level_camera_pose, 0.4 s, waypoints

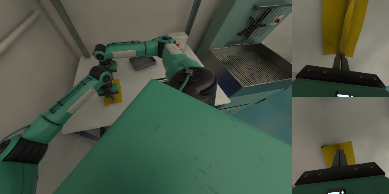R -255 543 506, 0 100 -1, 98 0 22, 2. L -216 543 330, -1 100 0, 98 1 21, 4. Camera 584, 0 85 53, 100 0 0
R436636376500600499598500522002 L446636333499600500598501521004

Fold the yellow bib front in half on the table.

R438639377500600499598500522028 L448639333500600500598501521028
